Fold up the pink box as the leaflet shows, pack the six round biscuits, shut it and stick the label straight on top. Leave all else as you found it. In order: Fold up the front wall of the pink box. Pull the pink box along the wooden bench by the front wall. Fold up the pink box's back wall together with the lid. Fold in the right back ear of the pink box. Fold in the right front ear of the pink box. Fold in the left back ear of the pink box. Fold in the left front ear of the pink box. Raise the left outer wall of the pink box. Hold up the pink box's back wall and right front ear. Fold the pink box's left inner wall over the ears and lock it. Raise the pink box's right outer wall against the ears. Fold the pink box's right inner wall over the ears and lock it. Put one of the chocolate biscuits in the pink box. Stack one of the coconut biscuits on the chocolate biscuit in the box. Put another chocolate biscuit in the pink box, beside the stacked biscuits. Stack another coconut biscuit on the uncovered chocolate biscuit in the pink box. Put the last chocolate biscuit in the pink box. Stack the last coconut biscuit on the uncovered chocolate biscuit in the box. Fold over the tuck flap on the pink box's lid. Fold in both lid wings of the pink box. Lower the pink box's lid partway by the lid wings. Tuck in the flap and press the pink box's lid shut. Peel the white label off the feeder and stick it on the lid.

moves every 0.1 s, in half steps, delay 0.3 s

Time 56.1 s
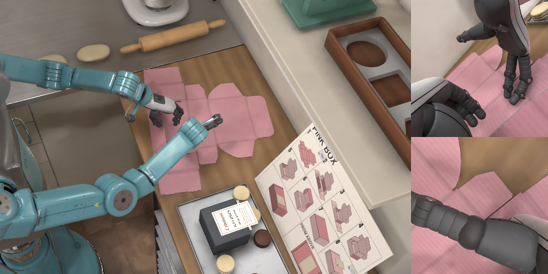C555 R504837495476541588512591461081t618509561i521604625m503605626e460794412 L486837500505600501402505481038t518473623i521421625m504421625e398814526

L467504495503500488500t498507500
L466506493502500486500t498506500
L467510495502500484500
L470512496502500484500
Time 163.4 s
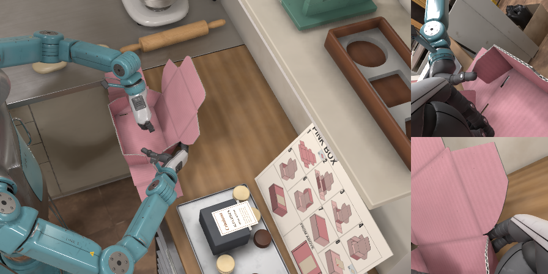C555 R489840482453531582588520543096t514473614i522613621m504589626e461804368 L473834497523596515467493594000t512453622i521452624m504449625e394799545

L449476533516504486500
Ri500504498m500501500 L444484536516504486500
Ri500502499 L442494537516504486500
L442500537516504486500
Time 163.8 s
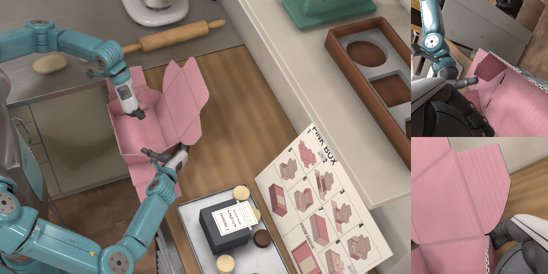C555 R489840482453531582588520543096t514473614i522613621m504595625e460804368 L463825504536590527469484594000t512453622i521452624m504449625e385795553

L444508538516506486500
L444512538516506486500
Ri501503498 L444516538515504485500
Ri501501499 L447520539515504485500
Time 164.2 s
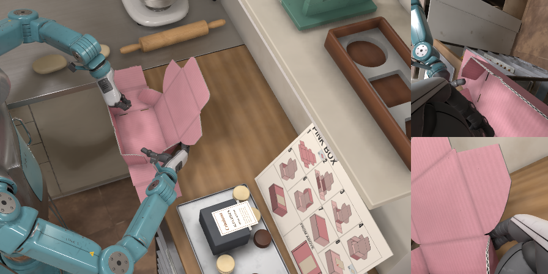C555 R489840482453531582588520543096t514473614i522614621m504595625e460804368 L453824511544583534470478593000t512453622i521452624m504449625e369792560

Ri501502499 L449526538518504486500
Ri501506497 L451530537518504486500
Ri500506497 L453534538515504485500
Ri500505497 L456538539515504485500
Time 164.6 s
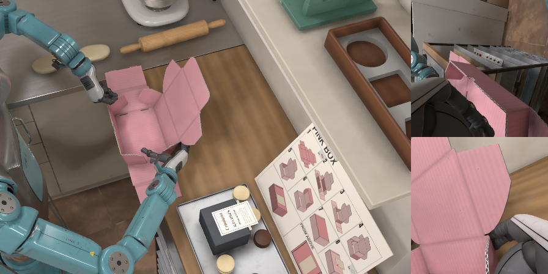C555 R489840482453531582588520543096t514473614i522612621m504595625e460804368 L442827519554573542470471591000t512453622i521452624m504449625e352786564

Ri499499500 L461544539516504486500
Ri500497501 L467548539516504486500
Ri500497502 L476552539516504486500
Ri500496502 L484554538516504486500
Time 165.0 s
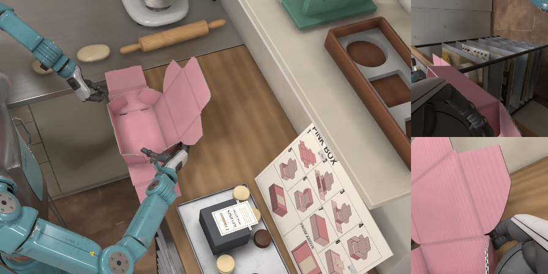C555 R488840482453531582588520543096t514473614i522618619m504595625e460804368 L433834528563561548469463588000t512453622i521452624m504449625e338777564

Ri500498501 L498554536511504491500
Ri500499500 L513552534505502496500
Ri500501500 L532540534
Ri500500501 L547528532
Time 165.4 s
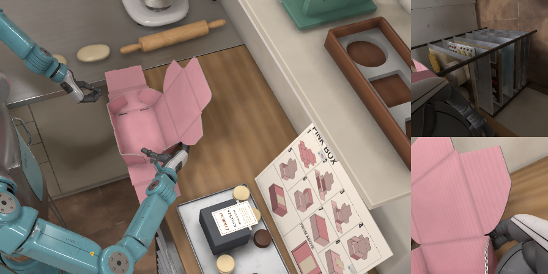C555 R489840482453531582588520543096t514473614i522613621m504595625e460804368 L429846537570549552467457584000t512453622i521452624m504449625e334776563

Ri500500501 L540514522
Ri500501500 L519506509
Ri500501500
R498500501 L499500498
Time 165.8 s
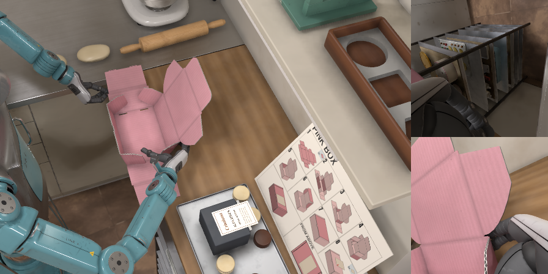C555 R489840482453531582588520543096t514473614i522614621m504595625e461804368 L436852543570548552467456584000t512453622i521452624m504449625e338783563

hold
hold
hold
R502496499503508512500
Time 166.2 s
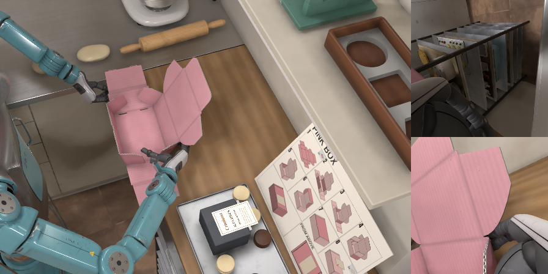C555 R488840482453531582588520543096t514473614i522614621m504595625e460804368 L437852543570548553467456584000t512453622i521452624m504449625e338783563

R503492497506514524500
R505488496508518529500e513478490
R507488495508516529500
R513486499509514525500
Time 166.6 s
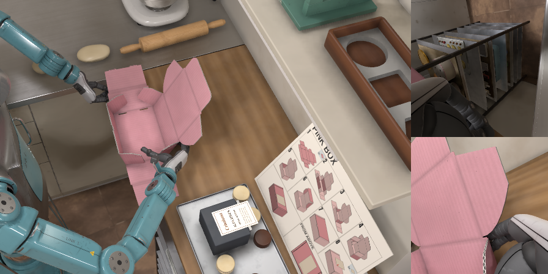C555 R489839482455524586588529538096t514473614i522613621m504595625e461803367 L437852543570548553467456584000t512453622i521452624m504449625e338783563

R519488505506510519500
R526490508504510514500
R525492511504508514500
R517494508
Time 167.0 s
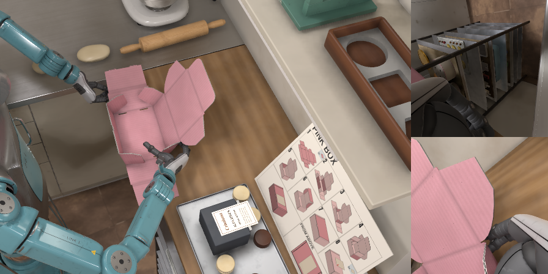C555 R492836482461512591585542531096t514473614i522613621m504595625e463801366 L437852543570548553467456584000t512453622i521452624m504449625e338783563

R505500502500502504500
hold
hold
hold
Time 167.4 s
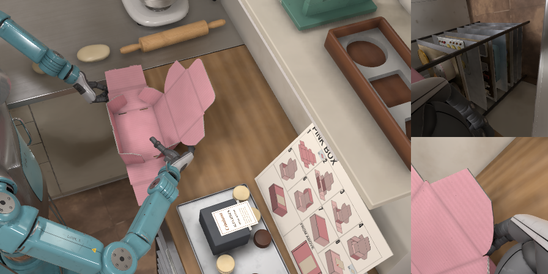C555 R495835483463509592584546529096t514473614i522613621m504595625e463801368 L437852543570548553467456584000t512453622i521452624m504449625e339783563

R511498504502504505500t501504503i499488504m500495500
R520496511503506512500t501511507i499482504
R523496516504508514500t501511507i499484503m500495500
R524496515504508514500t500510505i500490500m500497500
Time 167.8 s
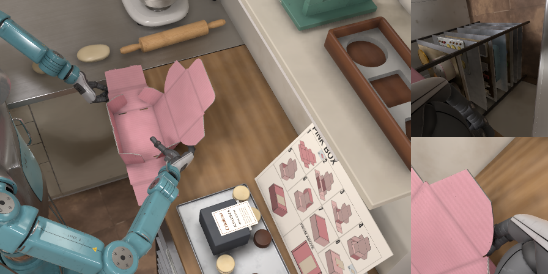C555 R497834484464508593583548528096t514475616i521606624m504593625e463801369 L437852543570548553467456584000t512453622i521452624m504449625e338783563

R525496517504510514500t500508504
R523498516504508514500t500511503i500496500
R516498511504506509500t500511502i500496500
R506502504502502504500t500510501
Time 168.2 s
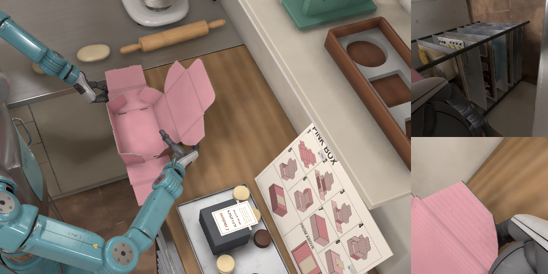C555 R501833487469502595580554525090t515486622i521593625m505589625e463802373 L437852543570548553467456584000t512453622i521452624m504449625e339783563

Rt500512500
Rt500506501i500496500m500497500
Rt500502500i500499500m500499500
Rt500504500i500495500m500495500
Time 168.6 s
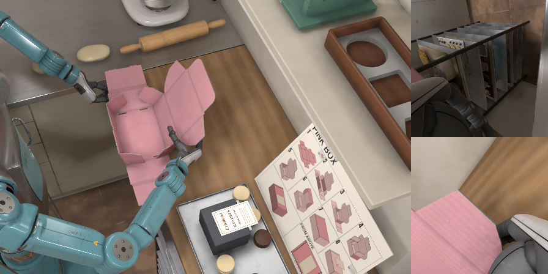C555 R503833488471500596578557524075t515499624i521589625m505589625e463803375 L437852543570548553467456584000t512453622i521452624m504449625e338783563

Rt500503500i500495500m500495500
Rt500504500
Rt500505500i500495500m500495500
Rt500504500i500495500m500495500
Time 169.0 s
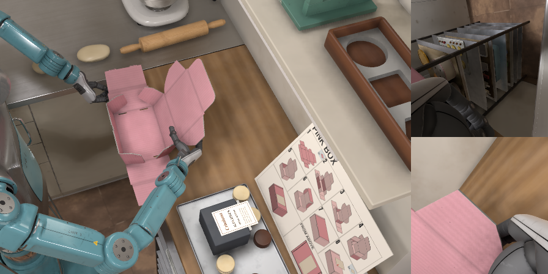C555 R503833488471500596579557524065t515505624i521584625m505585625e463803375 L437852543570548553467456584000t512453622i521452624m504449625e338783563

Rt500504500i500495500m500495500
Rt500504500i500495500m500495500
Rt500504500i500495500m500495500
Rt500505500i500495500m499495500
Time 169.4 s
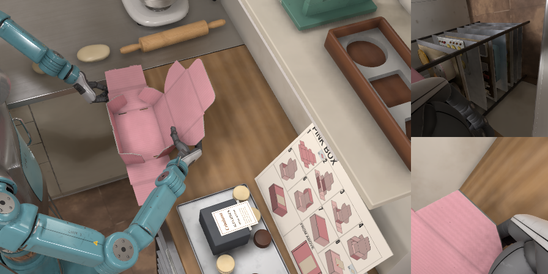C555 R503833488471500596579557524055t515509625i521578625m505579625e463803375 L437852543570548553467456584000t512453622i521452624m504449625e338783563

Rt500505500i500495500m499495500
Rt500505500i500495500m500495500
Rt500505500i500495500m500495500
Rt500505500i500495500m500495500
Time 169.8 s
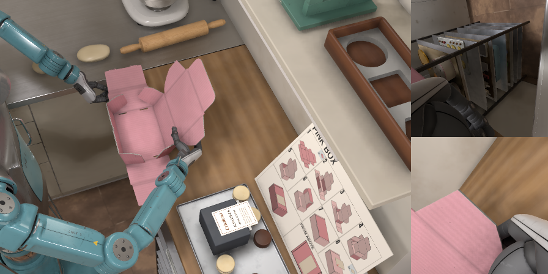C555 R503833488471500596579557524043t515514625i521572625m504573625e463803375 L437852543570548553467456584000t512453622i521452624m504449625e338783563

Rt500505500i500495500m500495500
Rt500505500i500494500m500495500
Rt500505500i500494500m500495500
Rt500505500i500494500m500495500
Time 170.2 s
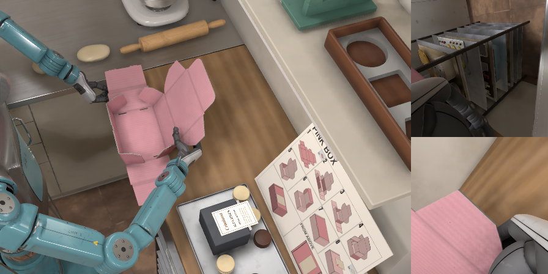C555 R503833488471500596579557524032t515520625i521566626m504567625e463803375 L437852543570548553467456584000t512453622i521452624m504449625e338783563

Rt500506500i500494500m500494500
Rt500506500i500494500m500494500
Rt500506500i500494500m500494500
Rt500506500i500494500m500494500
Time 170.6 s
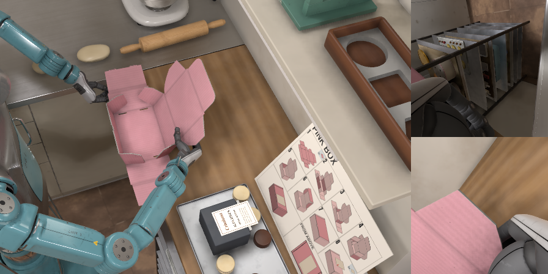C555 R503833488471500596579557524017t515527625i521558626m504560626e463803375 L437852543570548553467456584000t512453622i521452624m504449625e338783563

Rt500506500i500495500m500494500
Rt500506500m500495500
Rt500506499
Rt500506499
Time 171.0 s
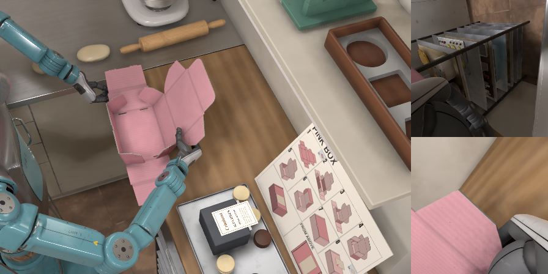C555 R503833488471500596579557524005t515533625i521553626m504554626e463803375 L437852543570548553467456584000t512453622i521452624m504449625e338783563

Rt500508497i500492497m500496498
Rt502517494i499485494m501493496
Rt503526488i498480490m501489493
Rt503528487m501490494
Rt503529487i496481491
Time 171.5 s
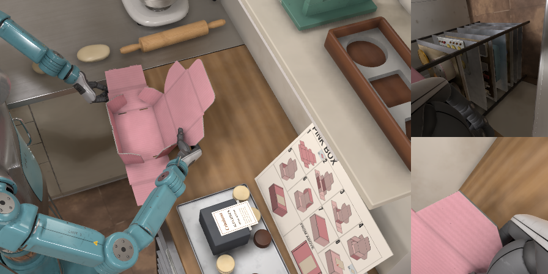C555 R503833488471500596579557524000t515537624i522550625m504551626e463803375 L437852543570548553467456584000t512453622i521452624m504449625e338783563

Rm501490495
Rt504528488i498480490 L501496506495504498500
L502486519484512498500
L505480526477514497500
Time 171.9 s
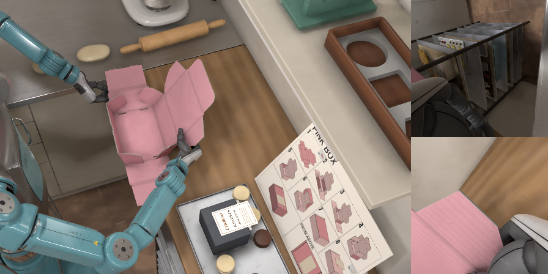C555 R503833488471500596579557524000t515537624i521549625m505550625e463803375 L437852543570548553467456584000t512453622i521452624m504449625e338783563

L508480523473506494500
L507488510476500495500
Re502500499 L504494500484500498500e521472508
Re502498499 L503498501489500500500e524470509
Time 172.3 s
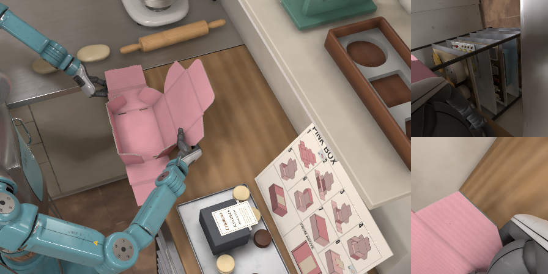C555 R503833488471500596579557524000t515537624i521549625m506550625e463803375 L438849547575553539472472592000t512453622i521452624m504449625e339776565

Re502498499 L502498505493498499500e524470509
Re502498499 L502500505493498499500e525472507
L502498504491498500500
L501494506488498499500
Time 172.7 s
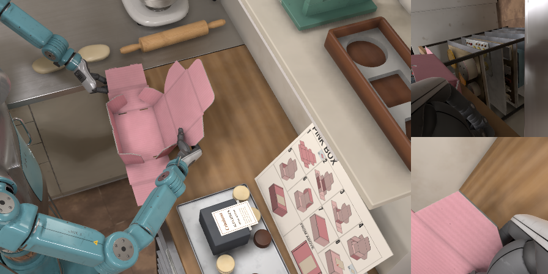C555 R503833488471500596579557524000t515537624i521549625m506550625e463802376 L438848547575555536471479593000t512453622i521452624m504449625e343770566

L502490505481500497500
L506486504472500497500e521478504
Re499502498 L505486502468500497500
L504486500468500497500
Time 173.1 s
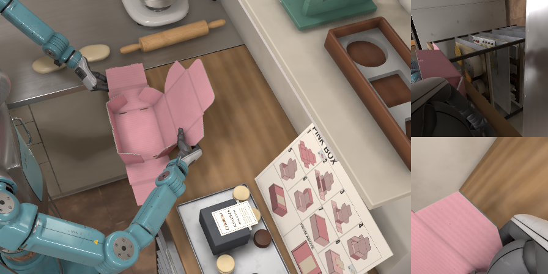C555 R503833488471500596579557524000t515537624i521549625m506550625e463802376 L439847548576557531470488595000t512453622i521452624m504449625e347765567

R497498499501500497500 L506480499469502499500
R496498500500500496500 L509478496469502499500e504504500
R496498500500500496500 L511478495469502499500
R496496500502500495500t505529487i498481491 L510476493469500499500e504508500
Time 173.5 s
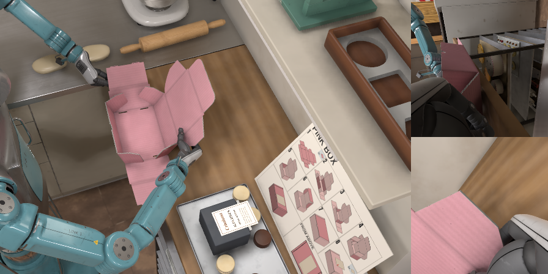C555 R503833488471500596579556524000t515537624i521549625m506550625e463802375 L440844547577561517471510595000t512453622i521452624m504449625e349763568

R493496499503500492500e493510494 L512472488471502500500
R492494497504500489500 L511470486472502501500e500506500
R489494496503500488500 L513468485474504501500
R488494497504500485500e493506490 L513468481473504503500e500508500
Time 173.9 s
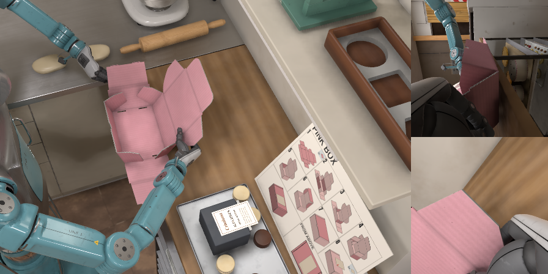C555 R502832488471500596581553525000t516537624i521549625m506550625e463802374 L442839545578562503472531591000t512453622i521452624m504449625e351764568

R483490497507500477500 L522454466471506504500
R472490497509498472500e462546488 L525448454473508508500e509502500
R471490493511498467500e436576493 L528450450481510511500
R470492491511500465500e416590502 L526460456490510513500e513498501
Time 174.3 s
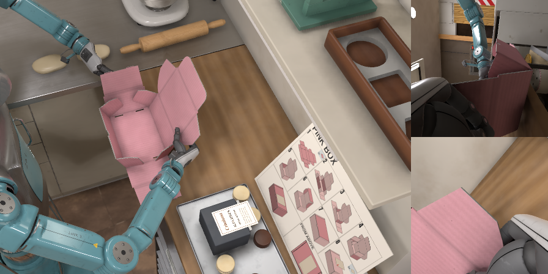C555 R499831488471500596587542526000t516537624i521549625m506549625e462804372 L446831540577563488474548584000t512453622i521452624m504449625e351765568

R474494490510502467500 L521470462500510515500
R476496491509502472500 L513482475506506513500e511492500
R477498493508500474500 L508490488
R482500495506500478500 L503498497502500504500
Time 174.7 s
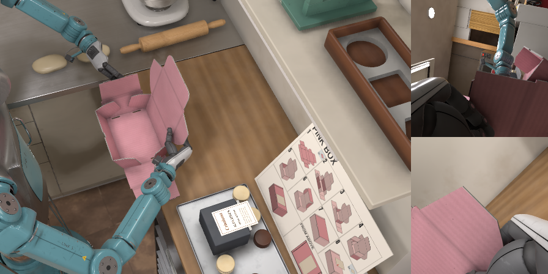C555 R493829486471500596594516529000t516537624i521549625m506549625e448819372 L451822530568569477475552582000t512453622i521452624m504449625e354763568

R490500498503500488500
hold
hold
hold
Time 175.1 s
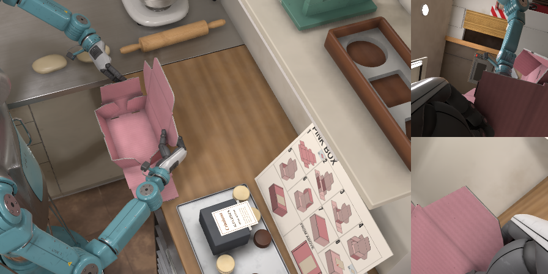C555 R490829484471500596596503529000t517537624i521549625m506549625e437827375 L452822529567571478474550583000t512453622i521452624m504449625e355762568

R498502501497500499500
R495500498496500495500
R490500498495500493500
R488500497497500493500
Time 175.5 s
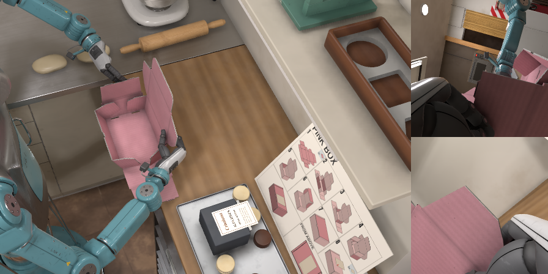C555 R490829484471501596596503529000t517537624i521549625m506549625e437827375 L452822529567571478474550583000t512453622i521452624m504449625e355763568

R485502496497500493500
R483502497499500492500
R485502496499500492500
R488502499
